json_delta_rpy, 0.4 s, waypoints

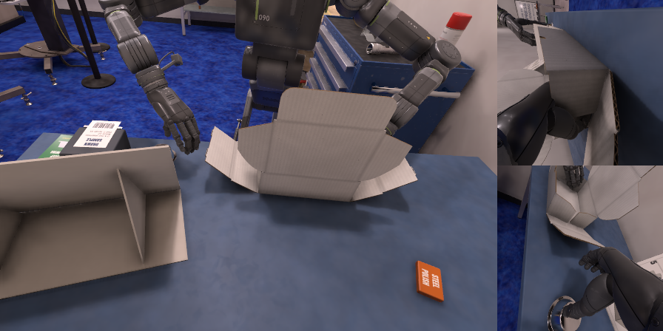R 520 -161 67, 9 -2 -100, 35 94 1, 82, tips 15 -2 125, 21 95 125, 4 95 125, -13 96 122, -28 96 106. L 501 293 24, 71 11 -70, -10 99 6, 0, tips 15 -38 124, 21 -52 124, 4 -51 125, -13 -49 122, -27 -48 109. Base. Camera 1017 109 503, -72 -11 -69, -23 97 8

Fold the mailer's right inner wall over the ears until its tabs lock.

{"right": {"position": {"x": 9.7, "y": 48.6, "z": 12.5}, "rotation": {"roll": 6.4, "pitch": -2.5, "yaw": 3.6}, "grip": 0.62, "thumb": {"thumb_x": 0.1, "thumb_y": 10.9, "thumb_z": 0.0}, "index": {"index_x": 0.0, "index_y": -12.4, "index_z": 0.0}, "middle": {"middle_x": 0.0, "middle_y": -13.2, "middle_z": 0.0}, "ring": {"ring_x": 0.0, "ring_y": -12.4, "ring_z": 0.0}, "little": {"little_x": 0.0, "little_y": -12.3, "little_z": 2.6}}, "left": {"position": {"x": 0.1, "y": 0.2, "z": -0.8}, "rotation": {"roll": 0.3, "pitch": 0.0, "yaw": 0.4}, "grip": 0.01, "thumb": {"thumb_x": 0.2, "thumb_y": -15.1, "thumb_z": -5.9}, "index": {"index_x": -0.7, "index_y": 7.9, "index_z": -3.4}, "middle": {"middle_x": 0.4, "middle_y": 5.6, "middle_z": -3.2}, "ring": {"ring_x": 0.7, "ring_y": 2.8, "ring_z": -1.3}, "little": {"little_x": -0.1, "little_y": -1.1, "little_z": 0.7}}, "base": {"forward": 0.1, "left": 0.3, "turn_left": 0.0}}
